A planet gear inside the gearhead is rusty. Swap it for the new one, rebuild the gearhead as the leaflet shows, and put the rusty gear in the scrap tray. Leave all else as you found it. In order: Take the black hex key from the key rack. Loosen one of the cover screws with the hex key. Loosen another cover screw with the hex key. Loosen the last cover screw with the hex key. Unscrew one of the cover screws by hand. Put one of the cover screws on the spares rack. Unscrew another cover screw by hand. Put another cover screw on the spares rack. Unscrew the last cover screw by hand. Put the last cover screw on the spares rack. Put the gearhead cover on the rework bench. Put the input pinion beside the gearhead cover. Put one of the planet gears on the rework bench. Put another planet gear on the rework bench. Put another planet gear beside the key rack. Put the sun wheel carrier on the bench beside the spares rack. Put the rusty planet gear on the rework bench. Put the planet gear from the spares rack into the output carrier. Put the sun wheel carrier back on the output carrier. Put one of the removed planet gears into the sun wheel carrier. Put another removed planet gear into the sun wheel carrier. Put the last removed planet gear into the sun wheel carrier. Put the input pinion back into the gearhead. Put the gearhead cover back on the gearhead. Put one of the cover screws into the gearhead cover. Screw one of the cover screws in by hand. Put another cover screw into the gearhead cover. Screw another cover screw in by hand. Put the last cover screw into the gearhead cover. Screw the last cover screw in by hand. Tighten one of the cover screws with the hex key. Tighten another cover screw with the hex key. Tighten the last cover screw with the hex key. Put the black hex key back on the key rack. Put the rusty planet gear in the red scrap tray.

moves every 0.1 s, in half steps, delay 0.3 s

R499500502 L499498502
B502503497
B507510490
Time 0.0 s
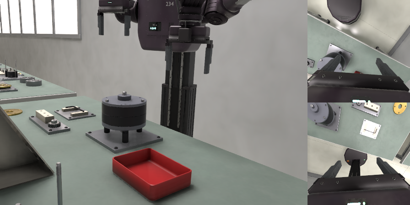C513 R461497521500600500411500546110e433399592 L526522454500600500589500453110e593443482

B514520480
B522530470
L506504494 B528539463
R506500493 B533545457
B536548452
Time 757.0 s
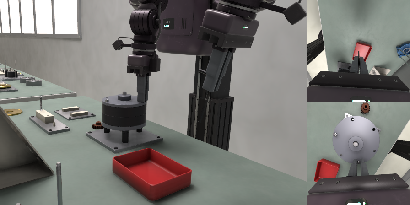C513 R494543440500600500546500589009e462433498 L526521370480597517434500425005e597446405

R500500500498610501500
R500500500498610501500
R498500501500610500500
R498500501500610500500
R498500501498612501500e496516498
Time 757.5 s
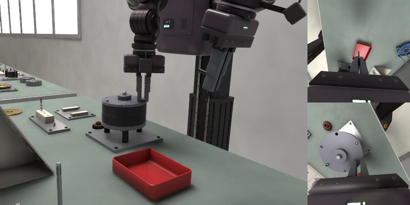C513 R494543440500600501600500505009e456443497 L526521370481597517434500425005e597446405

R498500501498612501500e502504499
R498500501498610501500e503498498
R498498501500610500500e503502498
R498498501500610500500e505502496
R498498501501612502500e506498498
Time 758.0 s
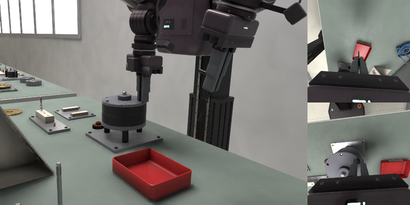C513 R494543440500600500563500422009e453449497 L526521370481597517434500425005e597446405

R498498501500610503500e505500496
R497498502498610501500e503498498
R497498502500610500500e500504497
R497498502500610500500e503504498
R498498504501610502500e503502498
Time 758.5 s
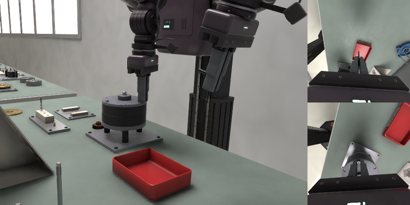C513 R494543440500600500454500411009e453449497 L526520370480597517434500425005e597446405

R498498504500610503500e505500496
R498498504498610501500
R500498503500588500500
R500498503500556500500e502512496
R500498503500530500500
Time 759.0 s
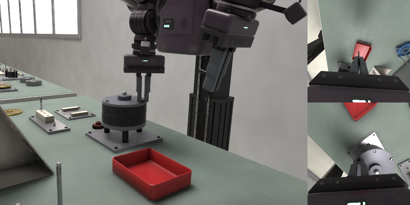C513 R494543440500600500400500495009e453449497 L526521370481597517434500425005e597446405

hold
hold
R500498503500500500507
hold
hold
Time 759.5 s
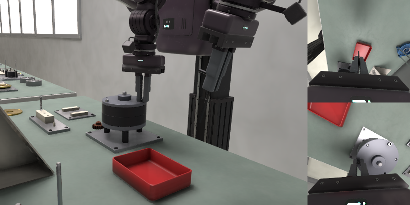C513 R494543440500600501406500533009e452452497 L526521370480597517434500425005e597446405

hold
hold
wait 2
R501498504498488501500
R501498504498472501500
R500500503500444500500
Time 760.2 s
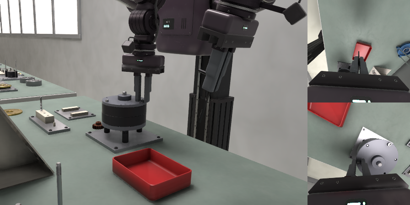C513 R494543440500600501406500533016e452452497 L526521370481597517434500425005e597446405

R500500503500412500500
R500500503500394500500e516468497
R501498504500390500500
R501498504500390500500
R501498504499390498500e522468498
